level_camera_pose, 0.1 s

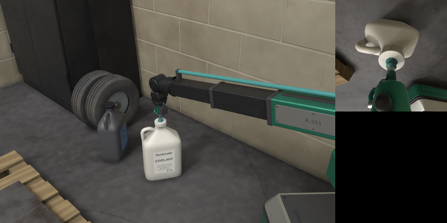R -55 849 1336, 0 100 0, 84 0 55, 0. Camera 1155, -1 51 86, 100 3 0
R486712584500600500584500555000

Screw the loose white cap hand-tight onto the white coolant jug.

R486713584500600500584500555000
